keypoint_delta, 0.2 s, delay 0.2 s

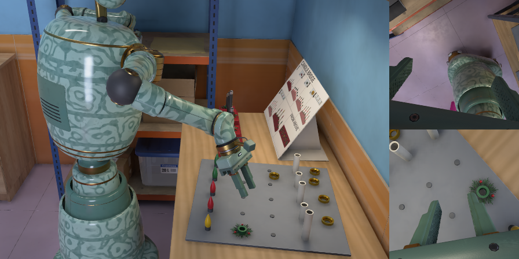R 163 726 1015, 42 87 -27, -55 0 -83, 38. L -297 666 1891, 0 100 0, 72 0 -69, 110. Base. Camera 849, 1 47 88, 100 -1 0

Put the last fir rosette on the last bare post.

R490543450498501491493500495 L500500500 B500500500
